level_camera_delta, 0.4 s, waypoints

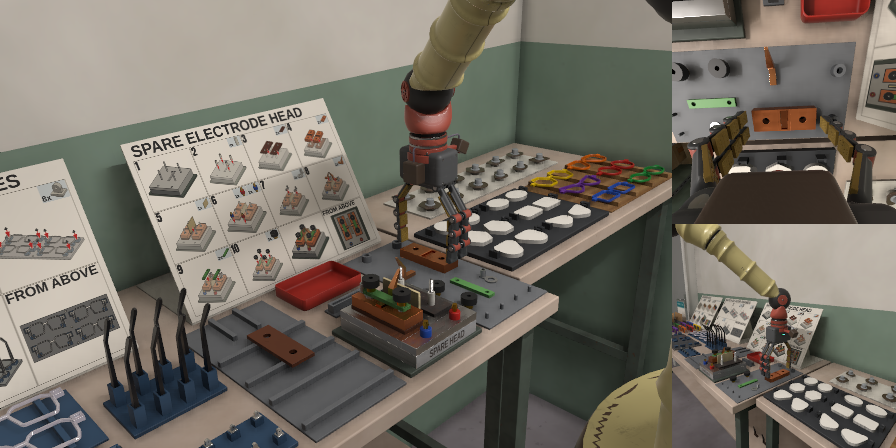R 140 486 1056, 1 100 -1, -67 1 74, 112. Base. Camera 1342, -2 38 92, 100 5 0

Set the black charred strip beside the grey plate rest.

R495450471500554500500 B500500500
